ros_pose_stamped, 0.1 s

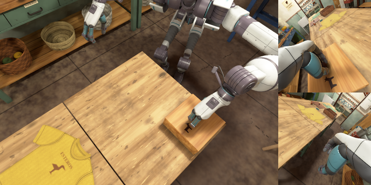R 682 -340 162, 0 0 -100, 98 -22 0, 60, tips 21 18 153, 30 98 155, 6 98 154. L 857 287 96, 1 0 -100, -92 39 -1, 18, tips 21 -38 153, 30 -75 154, 6 -77 155. Camera 1263 168 855, -46 -19 -87, -45 89 4
right_pose: {position: {x: 0.6816, y: -0.3399, z: 0.1620}, orientation: {x: -0.780, y: -0.626, z: 0.001, w: 0.001}}
right_gripper: {position: 0.0602}
right_thumb: {thumb_x: 0.0211, thumb_y: 0.0176, thumb_z: 0.1531}
right_index: {index_x: 0.0298, index_y: 0.0981, index_z: 0.1547}
right_middle: {middle_x: 0.0057, middle_y: 0.0982, middle_z: 0.1543}
left_pose: {position: {x: 0.8569, y: 0.2869, z: 0.0959}, orientation: {x: -0.550, y: 0.835, z: -0.005, w: 0.003}}
left_gripper: {position: 0.0177}
left_thumb: {thumb_x: 0.0215, thumb_y: -0.0380, thumb_z: 0.1530}
left_index: {index_x: 0.0299, index_y: -0.0749, index_z: 0.1544}
left_middle: {middle_x: 0.0059, middle_y: -0.0773, middle_z: 0.1546}

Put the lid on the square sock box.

right_pose: {position: {x: 0.6814, y: -0.3399, z: 0.1621}, orientation: {x: -0.780, y: -0.626, z: 0.001, w: 0.001}}
right_gripper: {position: 0.0606}
right_thumb: {thumb_x: 0.0214, thumb_y: 0.0169, thumb_z: 0.1532}
right_index: {index_x: 0.0298, index_y: 0.0976, index_z: 0.1547}
right_middle: {middle_x: 0.0058, middle_y: 0.0976, middle_z: 0.1542}
left_pose: {position: {x: 0.8561, y: 0.2881, z: 0.0919}, orientation: {x: -0.551, y: 0.835, z: -0.005, w: 0.003}}
left_gripper: {position: 0.0031}
left_thumb: {thumb_x: 0.0227, thumb_y: -0.0552, thumb_z: 0.1480}
left_index: {index_x: 0.0292, index_y: -0.0649, index_z: 0.1510}
left_middle: {middle_x: 0.0065, middle_y: -0.0700, middle_z: 0.1516}
